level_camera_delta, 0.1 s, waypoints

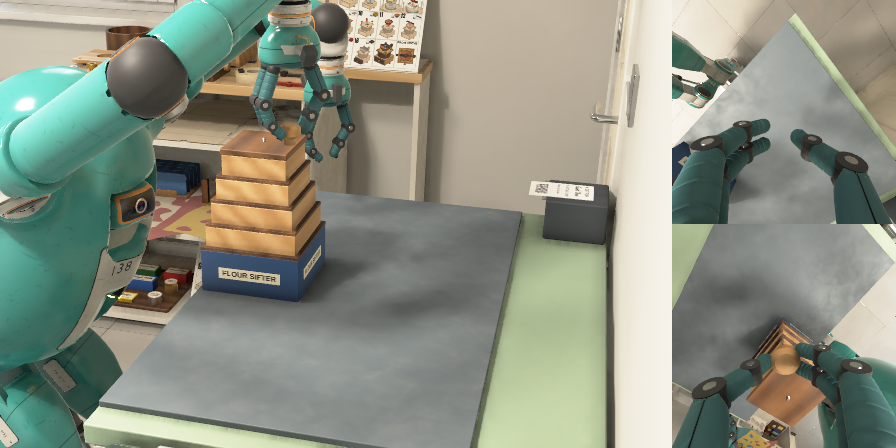R -60 399 1347, 0 100 0, -89 0 -45, 23, tips 0 -21 145, 12 20 147, -12 19 146. L -10 556 1718, 0 100 0, 87 0 49, 21, tips 0 16 146, 12 -23 146, -12 -22 146. Base. Camera 688, 0 38 93, 100 -1 0

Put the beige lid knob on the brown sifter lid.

R476496548500474500485t500510497i500492498m500494498 L500500500500500500499t500499499i500500500m500500500 B500500500
